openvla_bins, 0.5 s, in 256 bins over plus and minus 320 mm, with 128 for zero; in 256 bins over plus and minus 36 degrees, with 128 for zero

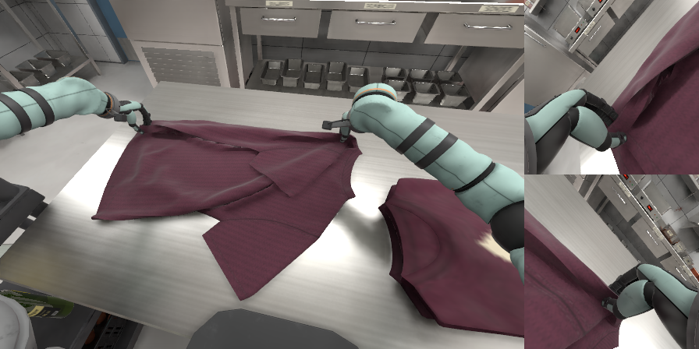R 230 -101 610, 5 59 81, 22 -79 57, 0, tips 13 37 102, 17 49 105, 5 48 105. L -370 -148 671, 4 58 81, -22 80 -56, 20, tips 12 -23 104, 18 -56 105, 3 -56 105. Base. Head 12 42. Camera 467, -4 -59 -81

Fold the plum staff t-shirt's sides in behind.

128 128 128 128 128 128 0 128 128 128 128 128 128 128 128 128 130 121 117 152 129 121 125 128 130 128 128 125 128 128 126 128 128 128 128 128 128
